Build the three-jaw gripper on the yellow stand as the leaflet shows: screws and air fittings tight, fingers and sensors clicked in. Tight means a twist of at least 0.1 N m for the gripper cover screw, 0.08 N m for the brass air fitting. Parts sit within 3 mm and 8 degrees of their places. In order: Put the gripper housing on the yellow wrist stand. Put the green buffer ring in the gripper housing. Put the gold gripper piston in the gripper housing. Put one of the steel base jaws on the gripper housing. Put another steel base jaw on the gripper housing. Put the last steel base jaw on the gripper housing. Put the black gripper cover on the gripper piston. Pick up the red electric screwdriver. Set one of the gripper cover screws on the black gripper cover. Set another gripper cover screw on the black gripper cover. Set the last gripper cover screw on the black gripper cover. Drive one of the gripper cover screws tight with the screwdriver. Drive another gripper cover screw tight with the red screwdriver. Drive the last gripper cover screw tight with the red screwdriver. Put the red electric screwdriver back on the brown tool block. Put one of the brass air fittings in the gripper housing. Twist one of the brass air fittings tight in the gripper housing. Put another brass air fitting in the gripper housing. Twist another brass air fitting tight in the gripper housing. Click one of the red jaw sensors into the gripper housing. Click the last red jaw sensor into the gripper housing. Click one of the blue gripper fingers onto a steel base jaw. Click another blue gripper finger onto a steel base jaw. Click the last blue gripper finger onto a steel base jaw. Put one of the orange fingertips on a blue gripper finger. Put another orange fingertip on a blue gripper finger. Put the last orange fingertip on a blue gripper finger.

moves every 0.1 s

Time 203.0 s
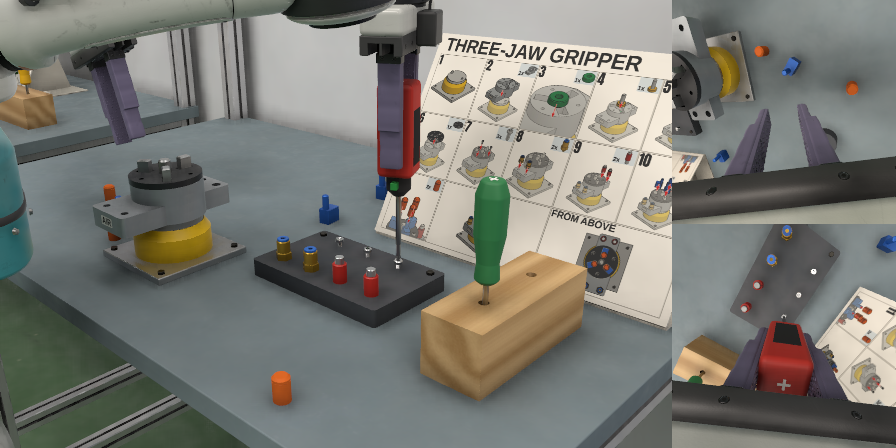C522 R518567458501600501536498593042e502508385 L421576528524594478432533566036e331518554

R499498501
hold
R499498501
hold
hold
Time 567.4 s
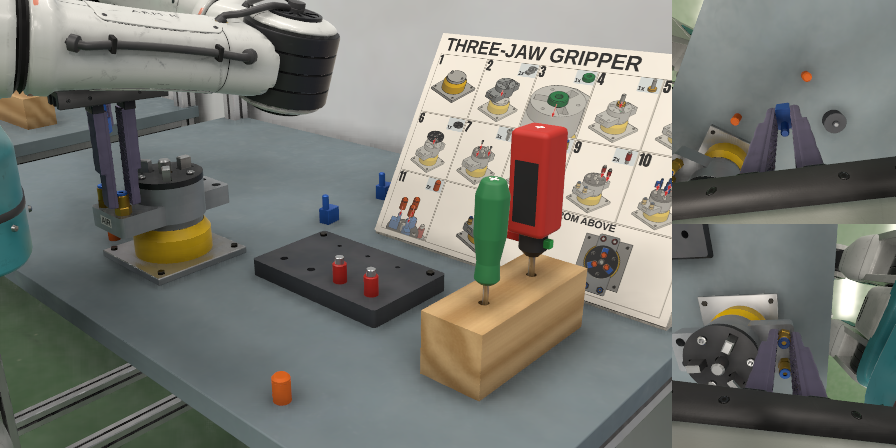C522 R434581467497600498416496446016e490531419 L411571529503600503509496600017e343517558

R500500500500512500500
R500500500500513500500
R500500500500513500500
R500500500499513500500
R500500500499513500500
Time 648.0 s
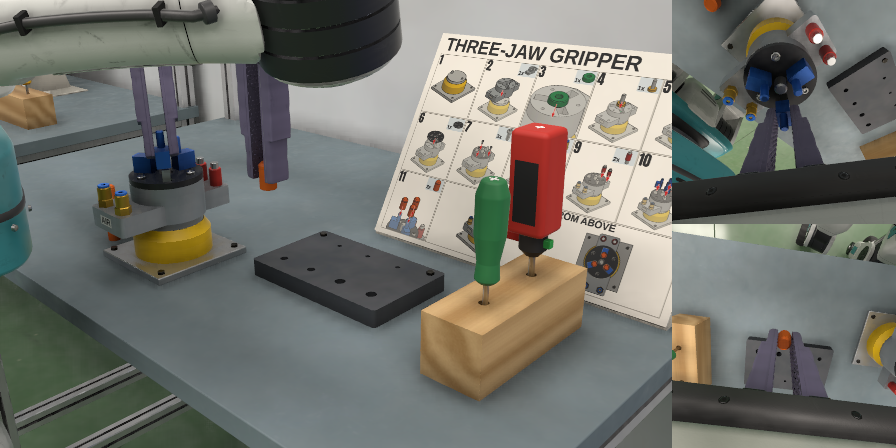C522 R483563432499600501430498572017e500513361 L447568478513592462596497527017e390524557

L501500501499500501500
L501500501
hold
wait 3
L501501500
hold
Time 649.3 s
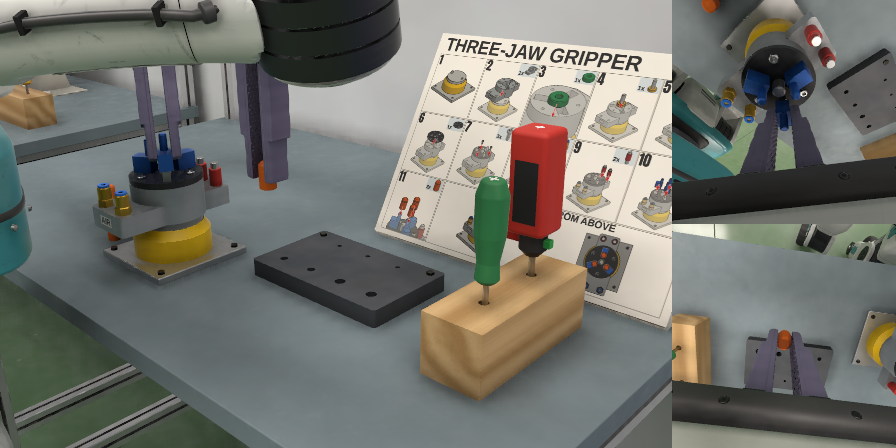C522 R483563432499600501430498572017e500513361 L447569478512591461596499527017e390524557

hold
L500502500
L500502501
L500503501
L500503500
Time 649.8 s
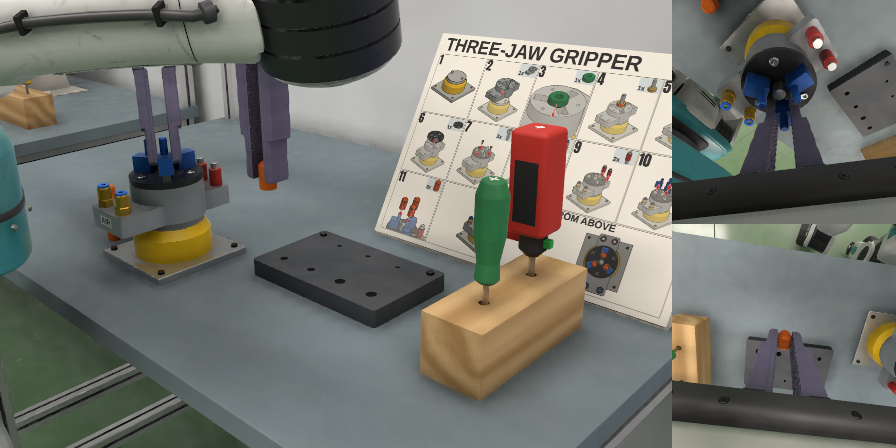C522 R483563432499600501430498572017e500513361 L447571478512591461596499527017e389525557

L500503500
hold
L500502500
L500502500
L500502500
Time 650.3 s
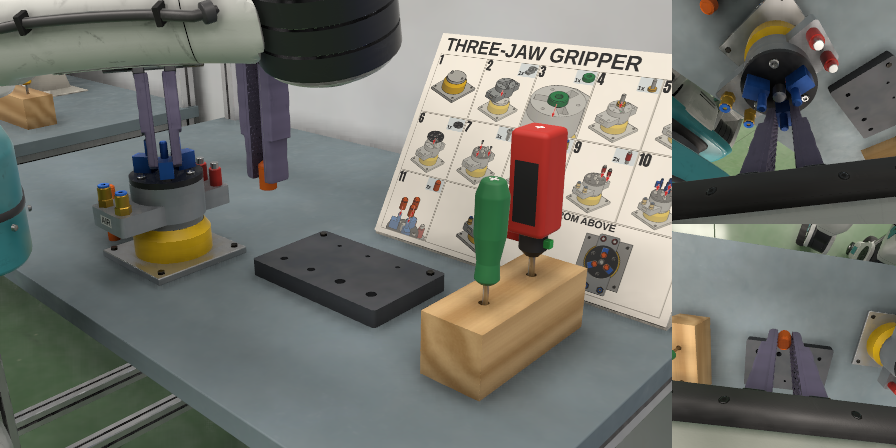C522 R483563432499600501430498572017e500513361 L447572478512591461596499527017e389526557

L500502500
L501502500
L501502500
L501503500
R500500500
L501500500
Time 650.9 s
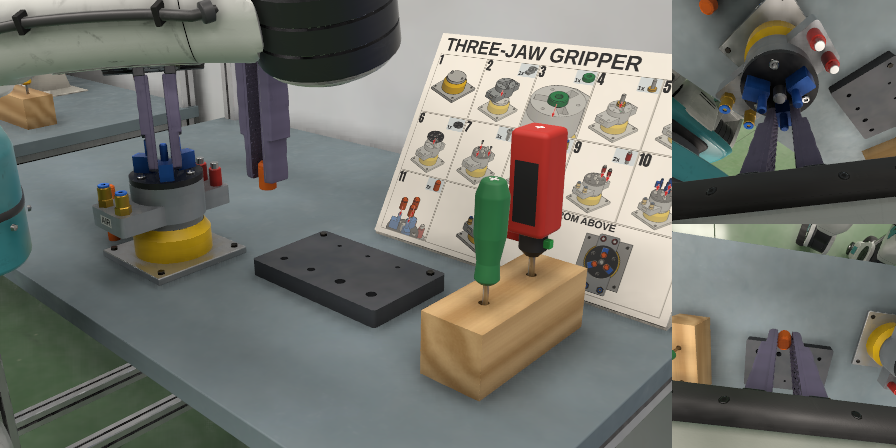C522 R483563432499600501430498572017e500513361 L447573478512591461596499526017e389526557

hold
hold
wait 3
L501499501500500499500
hold
hold
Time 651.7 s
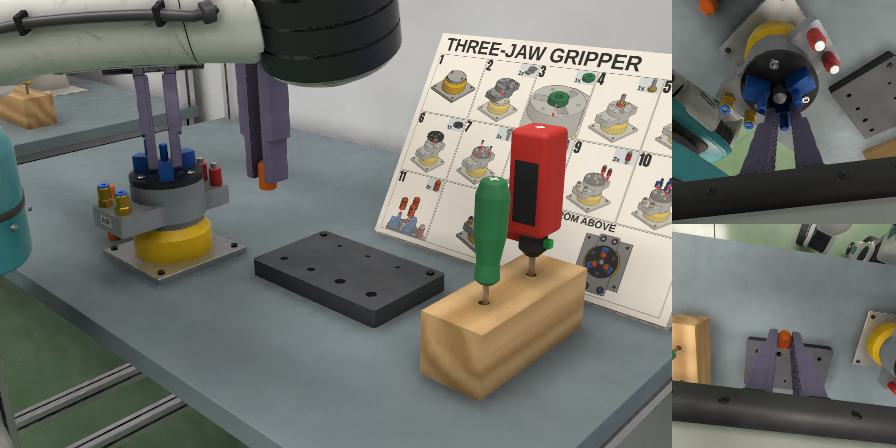C522 R483563432499600501430498572017e500513361 L447572478512591461596499526017e389526557

hold
hold
hold
hold
hold
hold
hold
hold
L501498501
hold
L501497501
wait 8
L500500500500500500500
hold
hold
hold
L500500500500500500514
L500500500500500500509
hold
hold
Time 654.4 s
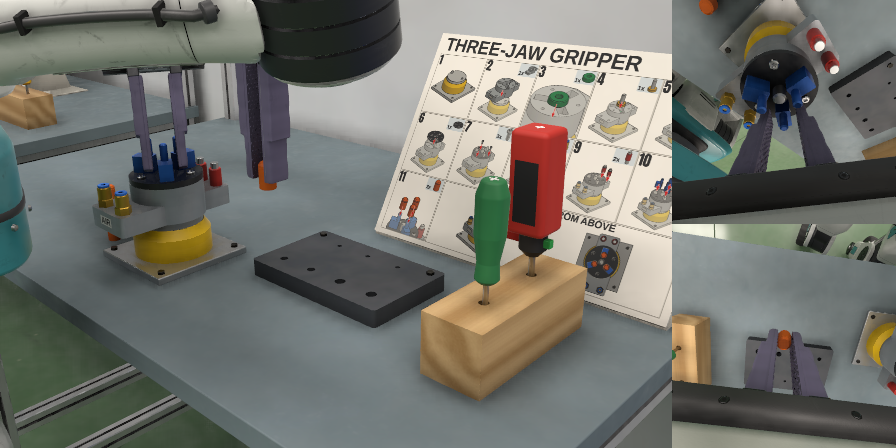C522 R483563432499600501430498572017e500513361 L447572478512591461596499526031e389526557

hold
hold
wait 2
L500499500
L501497501
L501493501
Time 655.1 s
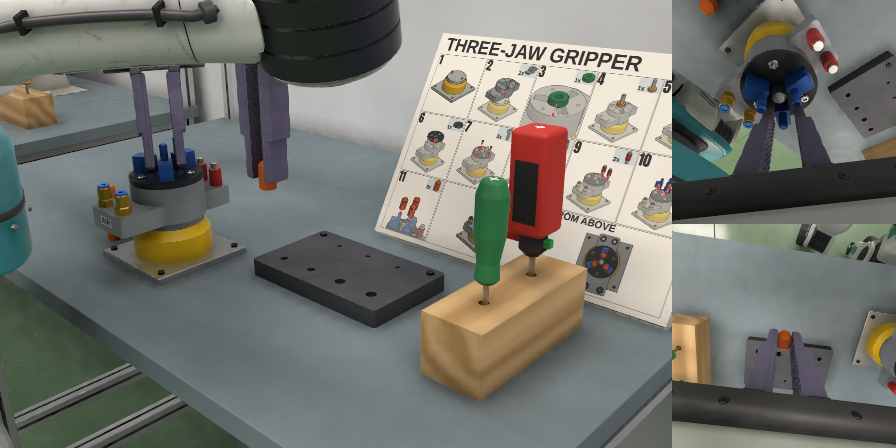C522 R483563432499600501430498572017e500513361 L447572478512591461596499526026e389526557

L499490500500500499500
L499486499
L500482499
L500478499
L500474499
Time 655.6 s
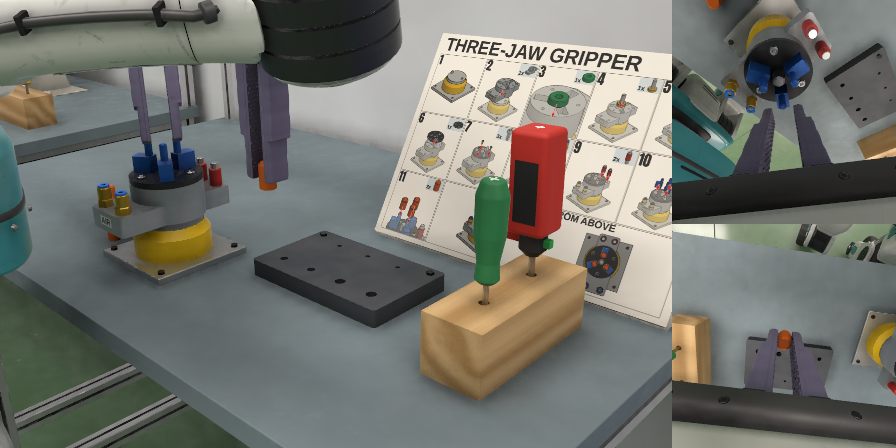C522 R483563432499600501430498572017e500513361 L447562478513591461596498527026e390522557

L500475499
L499484501
L497492505
L495492510
L491492515501500500500
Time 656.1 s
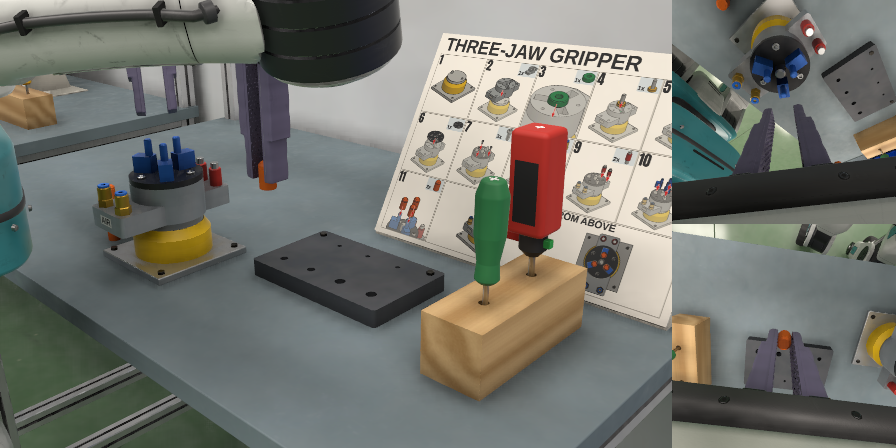C522 R483563432499600501430498572017e500513361 L445554481513591461596498526026e389518557

L486497522502500501500
L481502528503500501500
L479505530504500501500
L478507531506500502507e469497505
L478508531506500502500e470496503
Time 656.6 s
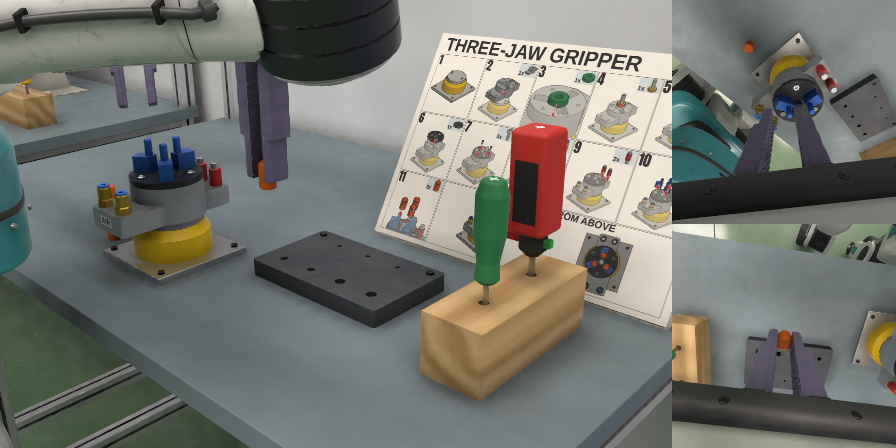C522 R483563432499600501430498572017e500513361 L435556497511594468596497527026e374518561

L479508532506500502500e469498502
R499499502 L479507532506500502500
R497497505 L479506532506500502500
R494497509 L480506533506500502500
R492496513e502488514 L481506533507500502500
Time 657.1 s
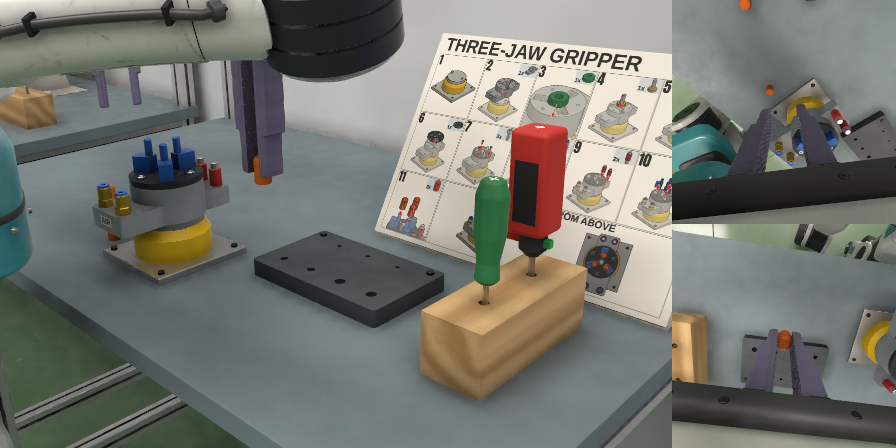C522 R481562434499600501430498572017e501513364 L424560514509597479596497526033e357518561

R490494517e501482518 L480509532507500502500
R487493521e502486523 L480512530506500502500
R485493522e501492527 L481516529506500502500
R485493523e500493528 L483520527507500501500
R486494524e499494528 L484525523507500502500
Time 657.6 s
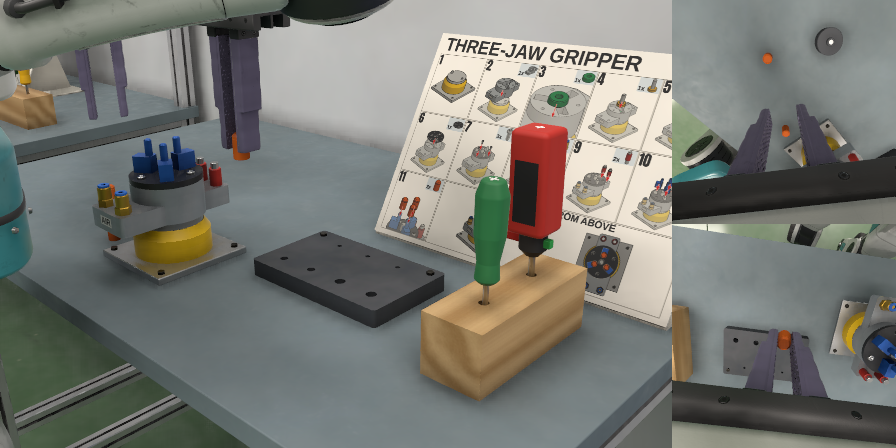C522 R474558446499600501430499572017e502506377 L414568530506599490597497526033e342518558

R486493525 L487528520506500502500
R486494525 L489532517506500501500
R485494524 L490533515506499501500
R484495524 L491532513505499501500
R485496523 L492529511503500501500
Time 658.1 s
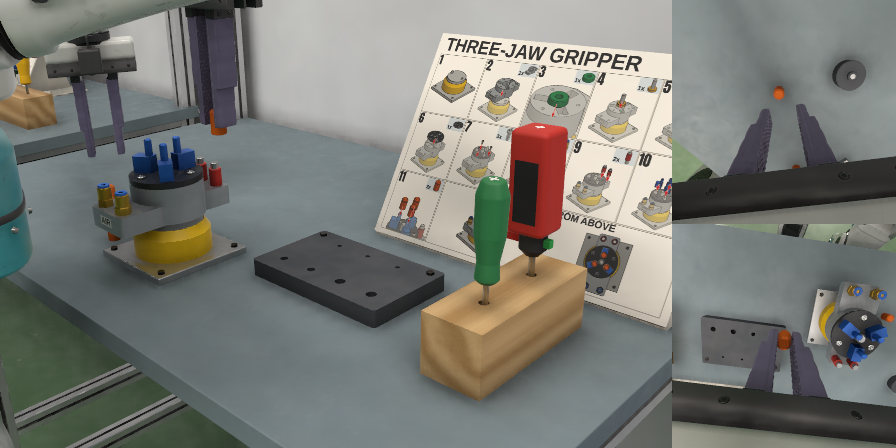C522 R466555460499600501430499572017e500502393 L409586539504600500596497526033e334519555

R485497523 L494524509
R485498524 L496519506
R485499524 L498512504
R484499523 L500506503
R483500522
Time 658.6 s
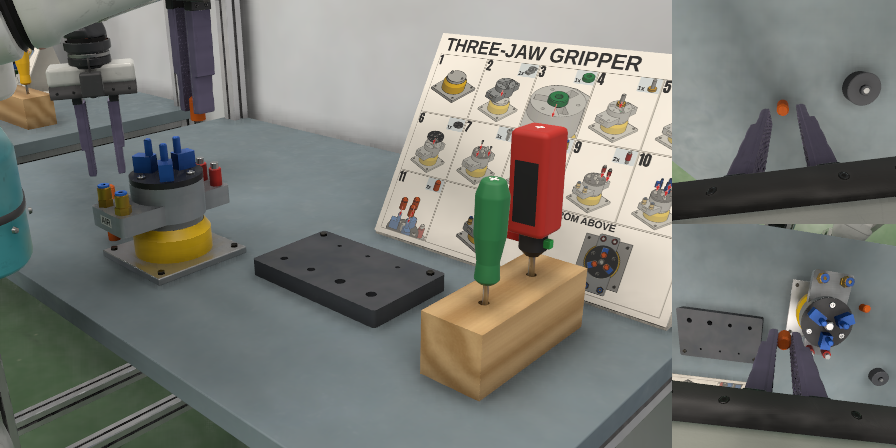C522 R458554473499600501430499572017e495500408 L408593541503600500597497526033e332520555

R483501522
R484502523
R484504523 L500500500
R485507522e487498521
R487509519
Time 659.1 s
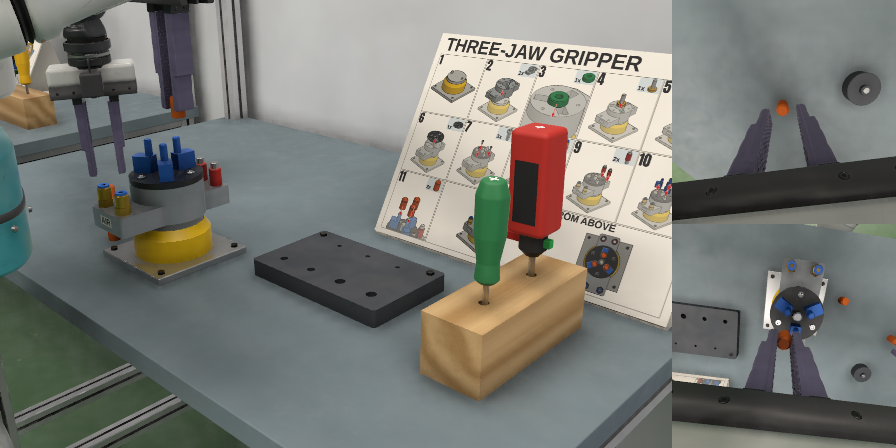C522 R450556485499600500430499572017e489500421 L408593541503600500597497526033e332519555

R492511513
R496512507
R498509503
R499506501
hold
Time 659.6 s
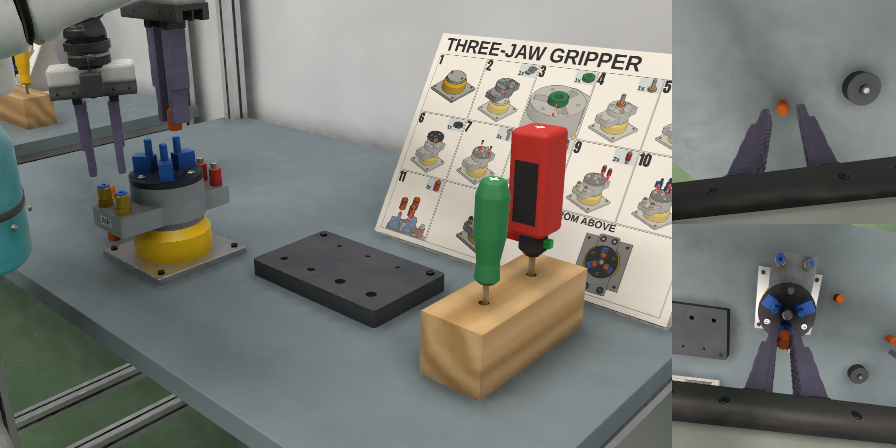C522 R448561488499600501430498572017e487502424 L408593541503600500597497526033e333519555

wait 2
R499501500 L500501500
L500503500
R500503501 L500506500
R500504501 L500508499
R499503501 L500509499
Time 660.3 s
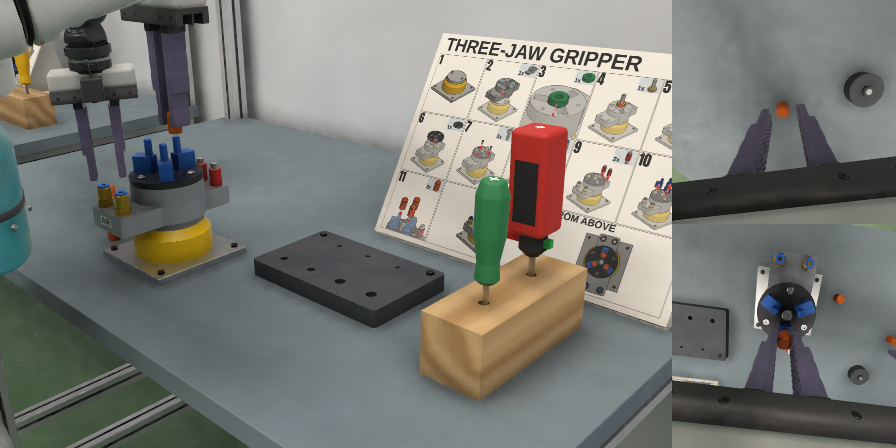C522 R448562488499600501430498572017e487503425 L408595541503600500597497526033e333519555

R499502500 L500509499
R499501500 L500509499
L501509499
L501509500
L500508501
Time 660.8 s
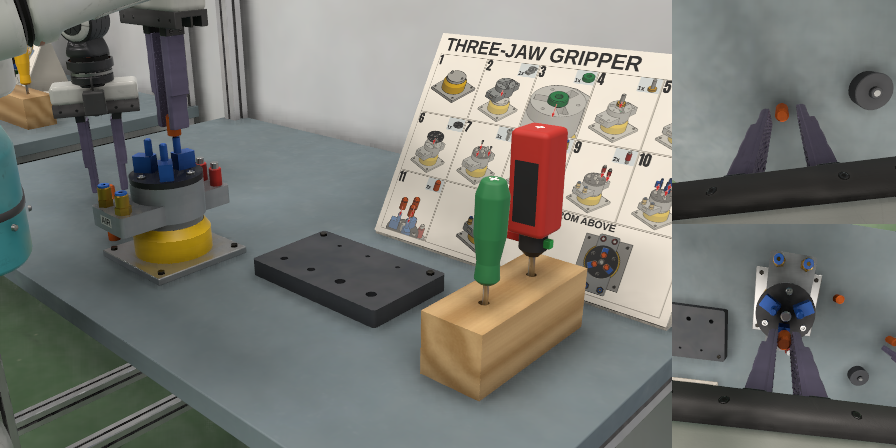C522 R448563488499600501430498572017e487503425 L408600541503600500597497526033e334521555

L500506501
L500503500
L500501500
hold
L500500501500500500467
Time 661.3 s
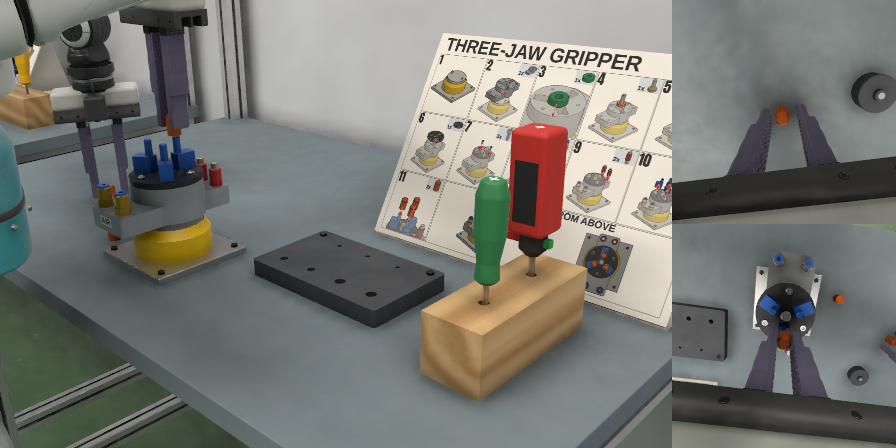C522 R447563488499600501430498572017e487503425 L408602541503600500597497526033e334521555

hold
L500500500
hold
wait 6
R501501501
hold
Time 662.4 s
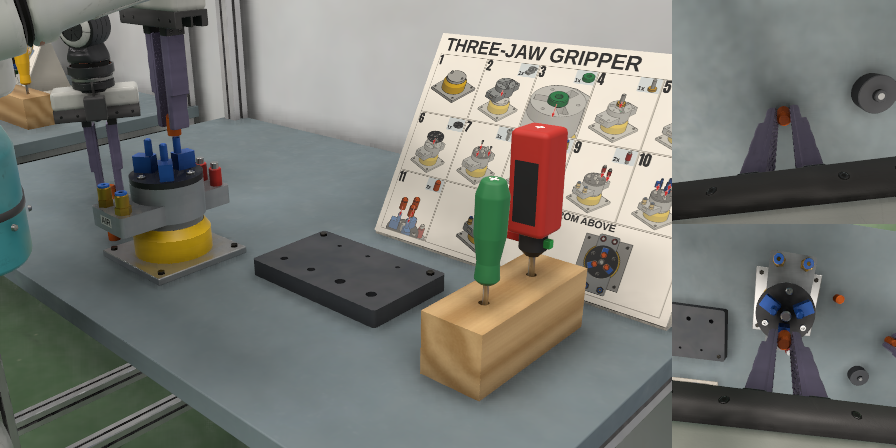C522 R448563488499600501430498572017e487503425 L408602541503600500597497526017e334521555

hold
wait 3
R500500499
R501501499
R501502499
hold
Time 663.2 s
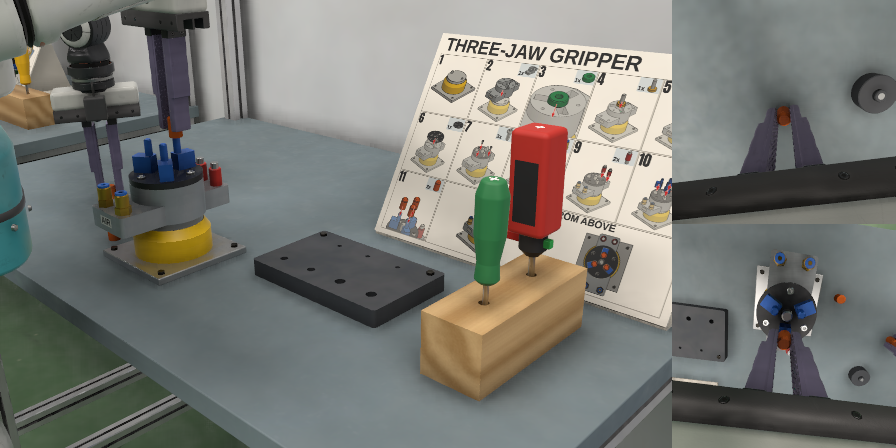C522 R448564488499600501430498572017e487503425 L408602541503600500597497526017e334521555

R500502500
R500502500
R500503500
hold
R500500500
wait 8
R500501500
R499502500
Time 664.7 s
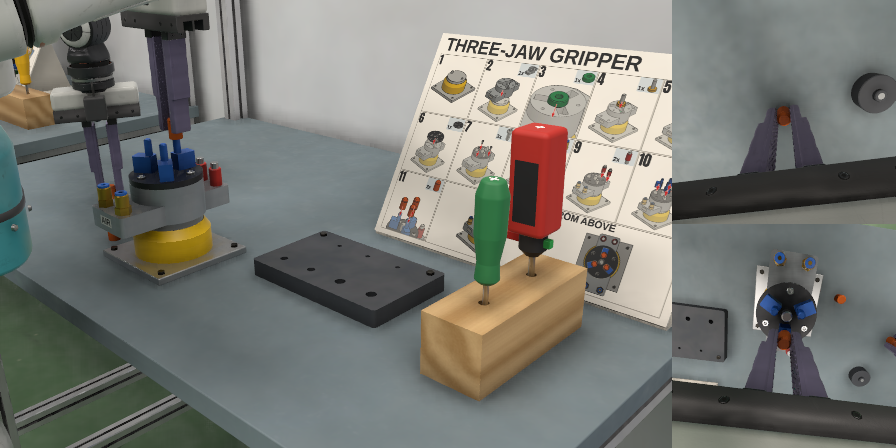C522 R448564488499600501430498572017e487504425 L408602541503600500597497526017e334521555

hold
R499503500
R500503500
R500502500
R500502500
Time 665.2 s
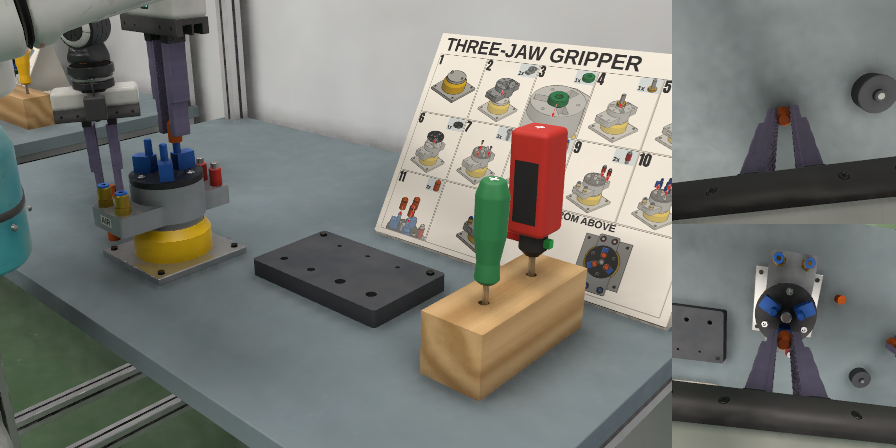C522 R448565488499600501430498572017e487504425 L408602541503600500597497526017e334521555

hold
R500501500
R500502500
hold
R500502500
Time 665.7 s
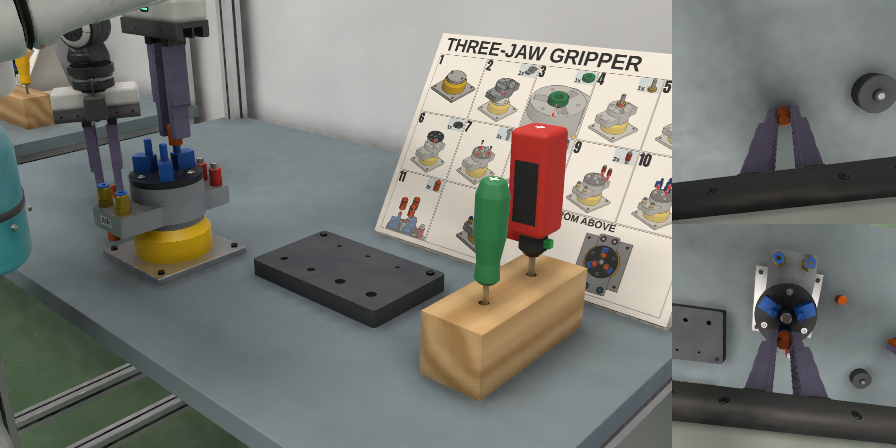C522 R448566488499600501430498572017e487505425 L408602541503600500597497526017e334521555

R500502500
R500502500
hold
R500501500
R500502500
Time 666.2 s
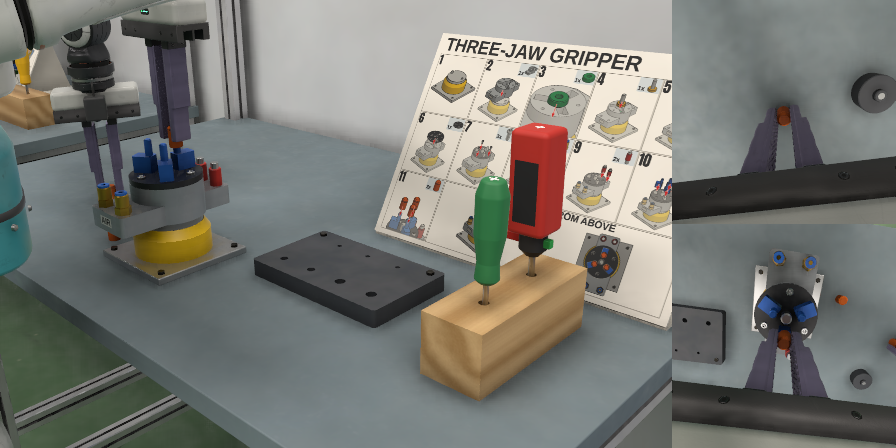C522 R448567488499600501430498572017e487505425 L408602541503600500597497526017e334521555

hold
R500501500
R500502500
hold
R500502500
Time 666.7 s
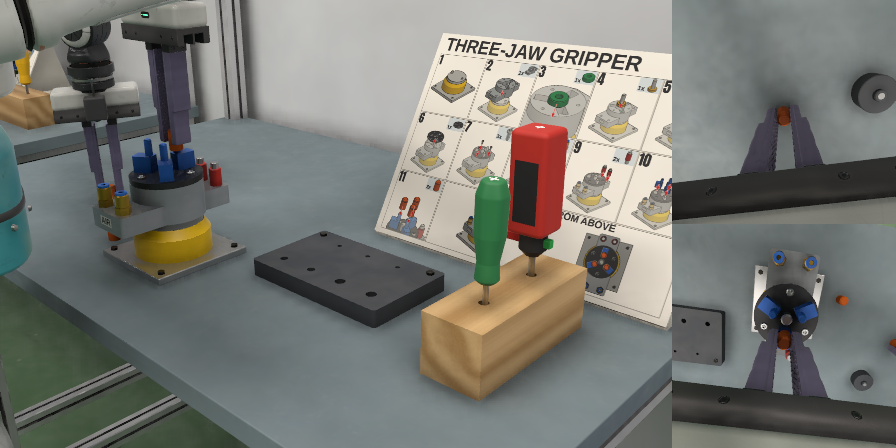C522 R448568488499600501430498572017e487506425 L408602541503600500597497526017e334521555

R500502500
R500502500
R500502500
R501502500
R501502500
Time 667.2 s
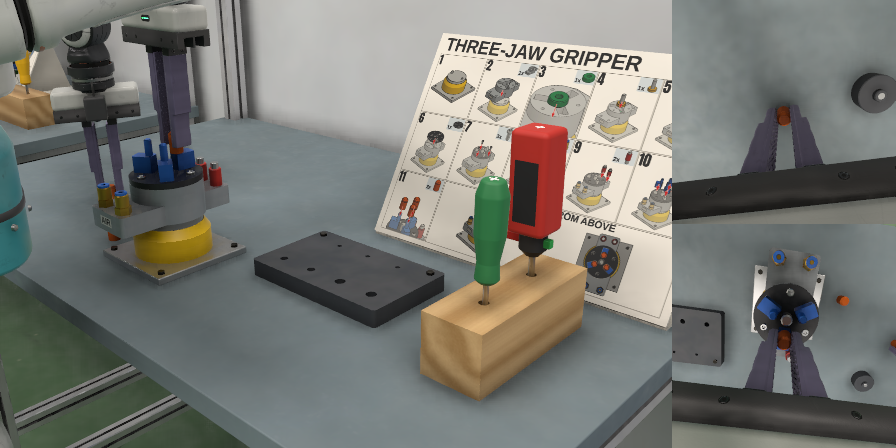C522 R448569488499600501430498572017e487506425 L408602541503600500597497526017e334521555

R500502500
hold
hold
hold
R500503500
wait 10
R500502500
R500501500
hold
hold
hold
hold
hold
hold
hold
hold
R500499500
hold
R500498500
